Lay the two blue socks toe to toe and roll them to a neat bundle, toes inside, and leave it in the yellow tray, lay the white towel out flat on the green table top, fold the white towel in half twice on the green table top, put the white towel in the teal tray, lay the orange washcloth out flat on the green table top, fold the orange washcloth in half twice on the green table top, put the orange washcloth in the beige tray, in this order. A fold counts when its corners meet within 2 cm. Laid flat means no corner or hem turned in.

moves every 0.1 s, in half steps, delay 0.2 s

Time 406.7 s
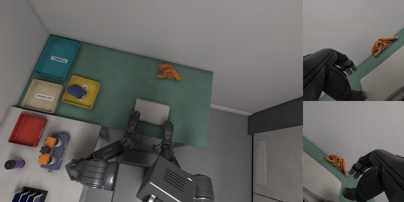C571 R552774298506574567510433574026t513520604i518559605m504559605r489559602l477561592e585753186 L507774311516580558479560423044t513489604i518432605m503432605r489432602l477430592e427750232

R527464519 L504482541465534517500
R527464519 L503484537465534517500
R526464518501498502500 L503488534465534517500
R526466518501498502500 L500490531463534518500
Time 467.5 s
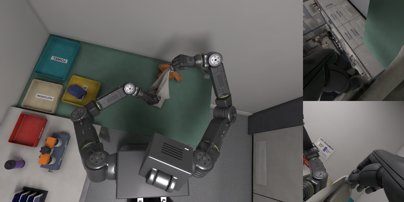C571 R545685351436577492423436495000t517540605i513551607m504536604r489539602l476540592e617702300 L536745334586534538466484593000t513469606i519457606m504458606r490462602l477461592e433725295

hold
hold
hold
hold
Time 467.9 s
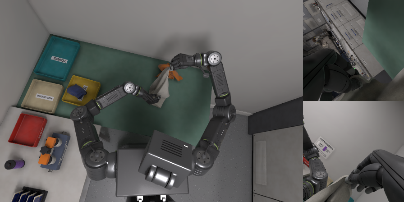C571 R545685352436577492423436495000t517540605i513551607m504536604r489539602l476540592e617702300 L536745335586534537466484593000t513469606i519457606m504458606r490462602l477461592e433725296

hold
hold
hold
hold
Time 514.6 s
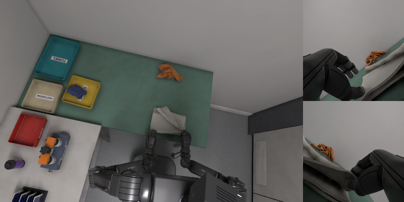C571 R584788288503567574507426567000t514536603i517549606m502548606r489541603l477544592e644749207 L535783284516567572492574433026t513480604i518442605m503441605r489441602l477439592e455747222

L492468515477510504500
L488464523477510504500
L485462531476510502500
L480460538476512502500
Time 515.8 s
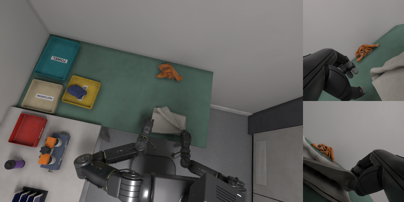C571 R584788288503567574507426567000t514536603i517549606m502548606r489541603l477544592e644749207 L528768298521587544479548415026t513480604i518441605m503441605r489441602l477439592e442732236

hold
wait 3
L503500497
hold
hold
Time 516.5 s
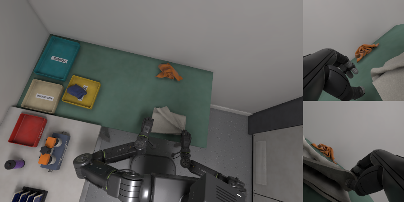C571 R584788288503567574507426567000t514536603i517549606m502548606r489541603l477544592e644749207 L528767299521588543478547415026t513480604i518441605m503441605r489441602l477439592e441731237

hold
hold
L512500516494508505500t500503500i500497500m500497500r500496500l500497500
L524500534488516510500
L533500548482522513500
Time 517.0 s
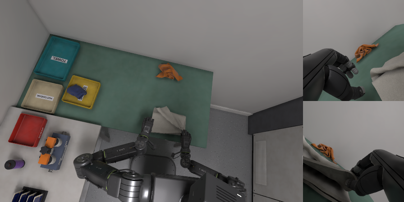C571 R584788288503567574507426567000t514536603i517549606m502548606r489541603l477544592e644749207 L528767299521588543478547415026t513480604i518441605m503441605r489441602l477439592e441731237

L539498551480524514500
L540498550479526515500
L540496547479526515500
L541498544478526514500
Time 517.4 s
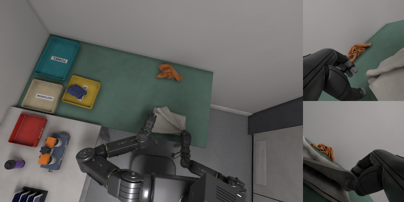C571 R584788288503567574507426567000t514536603i517549606m502548606r489541603l477544592e644749206 L532768305519592534467539414032t513483604i518439605m503438605r489438602l477436592e444731245

L538500544479526513500
L538502541479526513500
L537502540480526514500
L535504538480526514500
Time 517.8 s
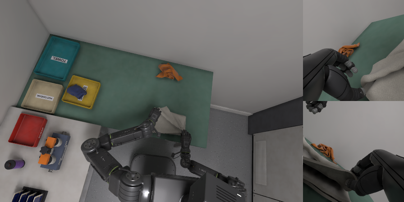C571 R584788288503567574507426567000t514536603i517549606m502548606r489541603l477544592e644749206 L539769312515597520452525416032t513483604i518439605m503438605r489437602l477436592e450729257

L536504535480526514500
L534504534483526514500
L535506531485524516500e550474558
L535510528487524516500
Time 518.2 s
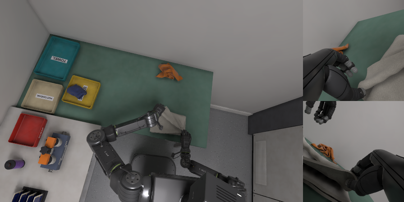C571 R584788288503567574507426567000t514536603i517549606m502548606r489541603l477544592e644749206 L545770318509599507439512421032t513483604i518438605m503438605r489437602l477436592e456726267

L536514527489524518500
L536520524490526516500
L536524524490526516500
L537530521490524516500
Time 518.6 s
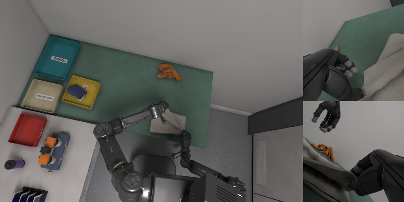C571 R584788288503567574507426567000t514536603i517549606m502548606r489541603l477544592e644749206 L550772323501600499428500430032t513483604i518439605m503438605r489437602l477436592e464722275

L537532521490524516500
L538536520490524516500
L535536520490526516500
L536538517490526516500
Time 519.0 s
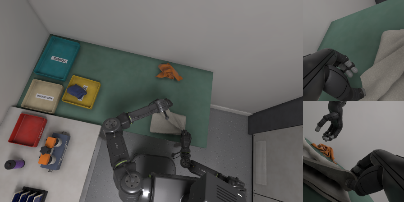C571 R584788288503567574507426567000t514536603i517549606m502548606r489541603l477544592e644749206 L555777326491599493420489441032t513483604i518439605m503438605r489437602l477436592e475721281

L533538514490524516500
L522528507
L513514502498508507500
L504504499500504503500
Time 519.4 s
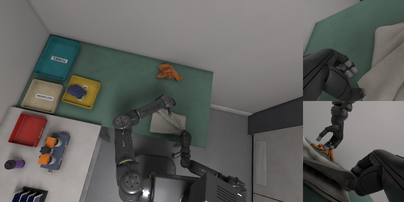C571 R584788288503567574507426567000t514536603i517549606m502548606r489541603l477544592e644749206 L561783329480597489414478454032t513483604i518439605m503438605r489437602l477436592e487721285

hold
hold
hold
L499512498
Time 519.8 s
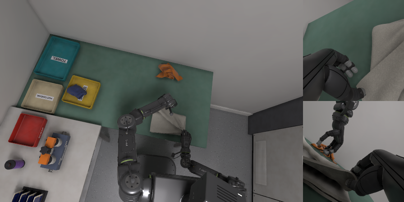C571 R584788288503567574507426567000t514536603i517549606m502548606r489541603l477544592e644749206 L563785330477597489413474458032t513483604i518439605m503438605r489437602l477436592e491721285

L497524497
L495532497
L496532495
L497528497
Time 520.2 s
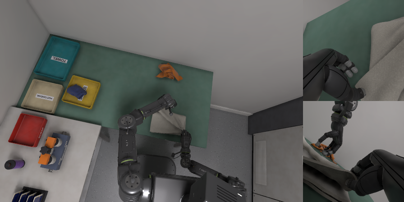C571 R584788288503567574507426567000t514536603i517549606m502548606r489541603l477544592e644749206 L562788330477597489413474458032t513483604i518439605m503438605r489437602l477436592e492722285

L497522497
L499516498
L499514498
L497510497
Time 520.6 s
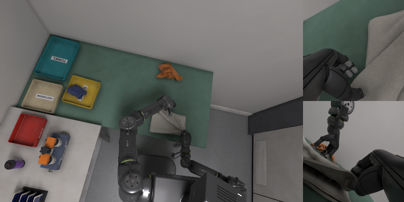C571 R584788288503567574507426567000t514536603i517549606m502548606r489541603l477544592e644749206 L562792330477597489413474458032t513483604i518439605m503438605r489437602l477436592e493724284

L497508497
L496504495
L493504495
L489502494
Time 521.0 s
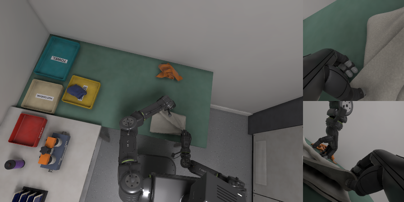C571 R584788288503567574507426567000t514536603i517549606m502548606r489541603l477544592e644749206 L562794330477597489413475458032t513483604i518439605m503438605r489437602l477436592e493725284

L488502492i500499501
hold
hold
hold
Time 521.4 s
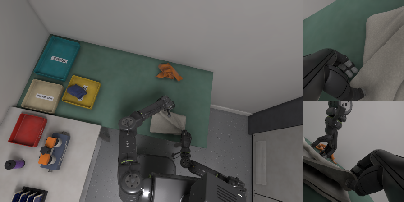C571 R584788288503567574507426567000t514536603i517549606m502548606r489541603l477544592e644749206 L561794329478597489413475458032t513483604i518438605m503438605r489437602l477436592e492725283

hold
Lt500495500i500506500m500504500r500506500l500504500
hold
Li500506500m500504500r500506500l500504500
Lt500496500i500505500m500504500r500506500l500505500
Lt500496500i500505500m500504500r500506500l500505500
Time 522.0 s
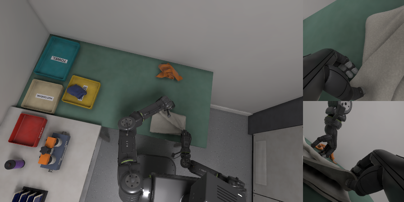C571 R584788288503567574507426567000t514536603i517549606m502548606r489541603l477544592e644749206 L561794329478597489413475458025t513480604i518442605m503441605r489442602l477439592e492725283

Lt500496500i500506500m500504500r500506500l500505500
L499500498t500495500i500506500m500505500r500506500l500506500
Lt500495500i500506500m500505500r500506500l500506500
Lt500494500i500506500m500505500r500506500l500506500
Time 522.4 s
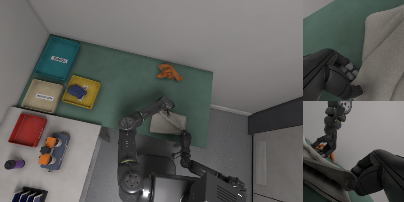C571 R584788288503567574507426567000t514536603i517549606m502548606r489541603l477544592e644749206 L560794329477597489413475458017t513477605i518448606m503445605r489449603l476445592e492725283

Lt500493500i500506500m500505500r500506499l501506500
Lt500492499i500507499m500505500r500506499l501506500
Lt500491499i500507498m500505500r501506500l500506500
L500502497t500495499m500506500l500506499
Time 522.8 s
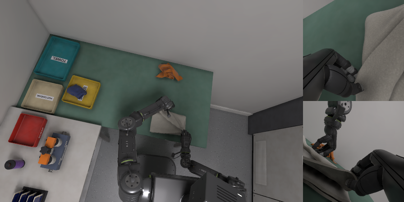C571 R584788288503567574507426567000t514536603i517549606m502548606r489541603l477544592e644749206 L560794329477597489413474458008t513474605i518455606m503451605r489456602l476452592e492725283

Lm500506500
Lm500506500
Lt501492498i499502499m500501499l500501500
Lt501486496i499505498m501501498
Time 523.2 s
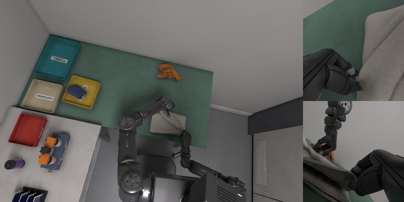C571 R584788288503567574507426567000t514536603i517549606m502548606r489541603l477544592e644749206 L561794329477597489413474458002t512472606i518458606m503457606r490461603l477459592e492725283

Lt502480494i499509497m501502498
Lt502479493i499510496m501504498
Lt502481493m500504498
hold
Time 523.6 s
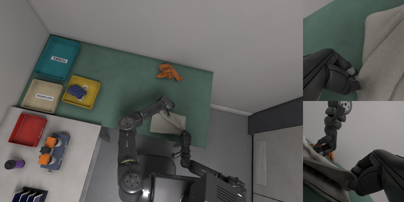C571 R584788288503567574507426567000t514536603i517549606m502548606r489541603l477544592e644749206 L561794329477597489413474458000t512469605i518457606m504458605r490461603l477460592e492725283

hold
Lt503478491i497512495m500505498
L497498497t503477490i497513494m501506497
L497490497503496495500
L498480494506492489500t504477490
L497468490510490484500t503476490
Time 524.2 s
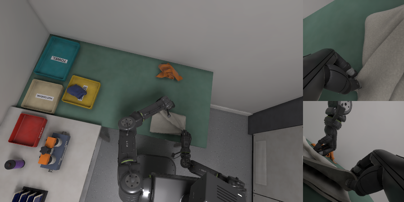C571 R584788288503567574507426567000t514536603i517549606m502548606r489541603l477544592e644749206 L561794329477597489413474458000t512468605i519458605m504458605r490461603l477460592e492725283

L498458486511488482500t503477490i494509496e448494495
L498450483511488482500
L499446480510488481500i496511495m500508496
L499446477508488482500i501513494
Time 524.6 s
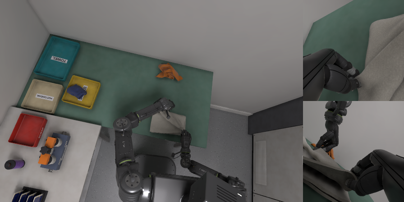C571 R584788288503567574507426567000t514536603i517549606m502548606r489541603l477544592e644749206 L561789327485599493414484452000t511467604i517459605m504457606r490462603l477460592e486725282

L496450477508488482500
L492456475513484481500
L485462473514478480500i497511495
L477466470516474479500
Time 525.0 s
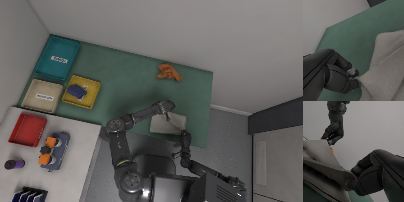C571 R584788288503567574507426567000t514536603i517549606m502548606r489541603l477544592e644749206 L561781325496600498417495445000t511466605i519460605m504457606r490462603l477460592e477724281

L468468466517472477500
L463470463519472479500i501513494
L459472461519472479500
L459478461519472479500
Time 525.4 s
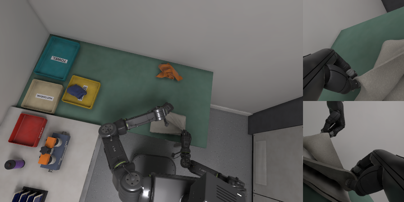C571 R584788288503567574507426567000t514536603i517549606m502548606r489541603l477544592e644749206 L557775320507600507425510434000t509466604i515458605m504457606r490462603l477460592e468727275

L462486462519472479500
L465494462520472480500
L469500464521472482500
L473506465523470483500
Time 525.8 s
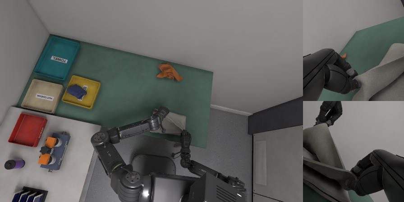C571 R584788288503567574507426567000t514536603i517549606m502548606r489541603l477544592e644749206 L551772315517597519438525426000t509466604i516459605m504457606r490462603l477460592e459731264

L474510467523470483500
L476512466524470485500
L476514466524470485500
L477516464524470485500
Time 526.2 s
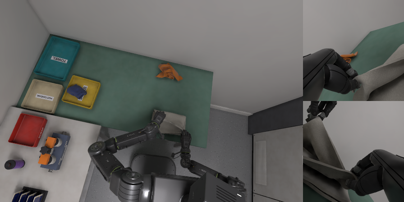C571 R584788288503567574507426567000t514536603i517549606m502548606r489541603l477544592e644749206 L547772310522592533454539421000t509466604i516459605m504457606r490462603l477460592e456738252

L478518466522470486500e511534417
L478520466524472488500
L481520466523474490500
L484520466523476493500
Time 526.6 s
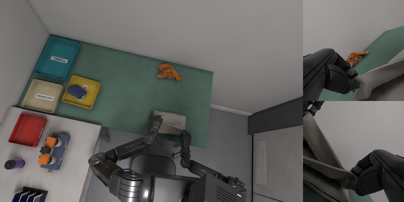C571 R584788288503567574507426567000t514536603i517549606m502548606r489541603l477544592e644749206 L543775306522585547471552420000t509466604i516459605m504457606r490462603l477460592e456745238

L485520468523478493500
L487522469522478495500
L488522471522478495500
L492516478516484497500
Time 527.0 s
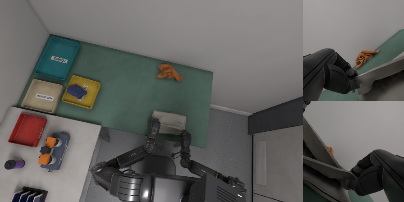C571 R584788288503567574507426567000t514536603i517549606m502548606r489541603l477544592e644749207 L540778301519577560484563424000t509466604i516459605m504457606r490462603l477460592e459749226

hold
hold
hold
hold
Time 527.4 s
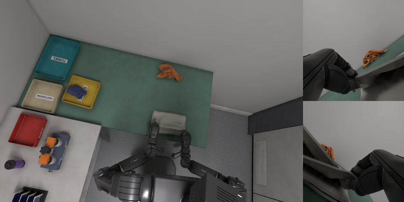C571 R584788287503567574507426567000t514536603i517549606m502548606r489541603l477544592e644749207 L539780298515572568491569428000t509466604i516459605m504457606r490462603l477460592e462751220

hold
L496502493503500500500
L495504488504498499500
L494506484506498498500
L494508484506498498500
